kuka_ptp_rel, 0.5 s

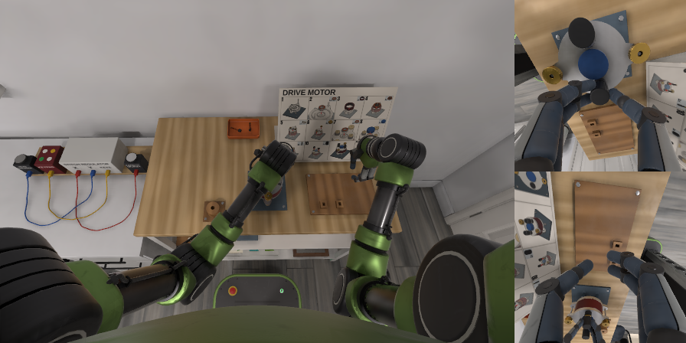R joints 20 -2 120 20 -83 152, 478 -323 1041, 0 0 -100, -98 -22 0, 20, tips 0 -19 145, 12 18 147, -12 18 146. L joints -39 9 99 -14 -70 -159, 489 -75 994, 1 0 -100, 95 -32 1, 18, tips 0 19 145, 12 -15 146, -12 -17 146. Torso joints 769. Base. Head 0 62. Camera 98 -1 1755, 47 0 -88, 0 -100 0

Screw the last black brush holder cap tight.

R: PTP_REL {A1 -0.06, A2 0.04, A3 -0.05, A4 -0.05, A5 0.01, A6 0.04}
R: GRIP(20.0)
L: PTP_REL {A1 0.09, A2 0.11, A3 -0.23, A4 0.07, A5 0.13, A6 -0.05}
L: GRIP(27.4)
L: SET_thumb({thumb_x 0.0, thumb_y 13.5, thumb_z 3.8})
L: SET_index({index_x 0.0, index_y -10.5, index_z 2.5})
L: SET_middle({middle_x 0.0, middle_y -10.9, middle_z 2.6})
